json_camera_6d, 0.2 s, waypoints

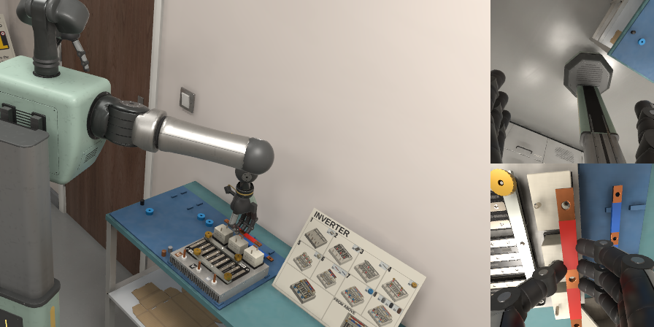R -17 225 1869, -10 86 51, 71 -30 64, 8, tips 0 -14 144, 23 12 147, 0 12 146, -23 12 146. L -614 -350 1864, -14 86 49, 94 28 -22, 126, tips 0 76 145, 23 -74 147, 0 -74 147, -23 -74 147. Base. Camera 1239, 14 -86 -49
{"right": {"position": [-0.017, 0.225, 1.869], "rotation": [-0.702, -0.420, 0.575, 0.706, -0.302, 0.641], "gripper": 0.008, "thumb": [0.000, -0.014, 0.144], "index": [0.023, 0.012, 0.147], "middle": [0.000, 0.012, 0.146], "ring": [-0.023, 0.012, 0.146]}, "left": {"position": [-0.614, -0.350, 1.864], "rotation": [0.326, -0.424, 0.845, 0.935, 0.276, -0.222], "gripper": 0.126, "thumb": [0.000, 0.076, 0.145], "index": [0.023, -0.074, 0.147], "middle": [0.000, -0.074, 0.147], "ring": [-0.023, -0.074, 0.147]}, "base": [0.000, 0.000, 0.000]}

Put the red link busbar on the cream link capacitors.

{"right": {"position": [-0.017, 0.229, 1.871], "rotation": [-0.701, -0.423, 0.574, 0.706, -0.298, 0.642], "gripper": 0.000, "thumb": [0.000, 0.004, 0.136], "index": [0.023, 0.002, 0.142], "middle": [0.000, 0.002, 0.142], "ring": [-0.023, 0.002, 0.142]}, "left": {"position": [-0.615, -0.351, 1.865], "rotation": [0.326, -0.425, 0.845, 0.935, 0.275, -0.222], "gripper": 0.126, "thumb": [0.000, 0.076, 0.145], "index": [0.023, -0.074, 0.147], "middle": [0.000, -0.074, 0.147], "ring": [-0.023, -0.074, 0.147]}, "base": [0.000, 0.000, 0.000]}
